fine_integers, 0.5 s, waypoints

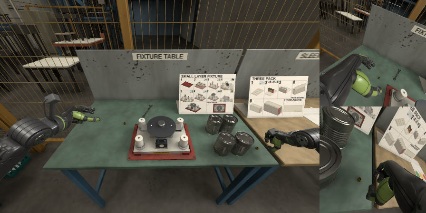R 477 -575 50, 0 0 -100, 94 -35 0, 12, tips 17 28 107, 18 66 107, 6 43 75, -10 40 66, -21 39 60. L 517 303 233, 55 -61 -57, -74 -67 1, 63, tips 15 -8 124, 24 -86 126, 6 -86 125, -10 -40 66, -21 -39 59. Base. Camera 109 -1 584, 80 0 -60, 0 -100 0
47735,-57494,5046,25785,17895,-13,1198,1714,2786,10676,1763,6619,10736,629,4348,7454,-996,4022,6625,-2091,3922,5995,51703,30325,23345,22776,-10103,11831,6311,1491,-783,12423,2403,-8597,12570,640,-8592,12526,-979,-4018,6614,-2125,-3855,5907,0,0,0

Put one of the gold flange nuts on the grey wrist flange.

48794,-54859,1108,24729,19365,-42,1240,1715,2715,10612,1762,6625,10731,628,4350,7466,-1002,4020,6631,-2071,3887,5946,51700,30320,23320,22787,-10121,11815,6352,1498,-813,12423,2400,-8616,12569,636,-8532,12532,-985,-4015,6600,-2079,-3864,5885,18,-1,1
